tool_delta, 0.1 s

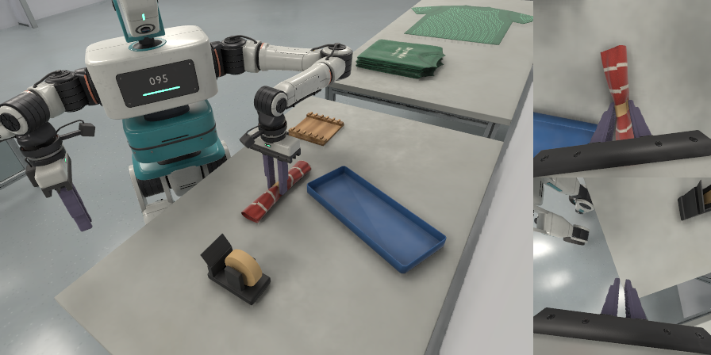R -443 531 536, 4 100 -8, 45 -9 -89, 12. L -20 634 736, 0 100 0, -80 0 60, 29. Base. Camera 659, -5 63 77, 100 8 0

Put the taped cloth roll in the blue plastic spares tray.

R500500500 L500500500500500500494 B500500500
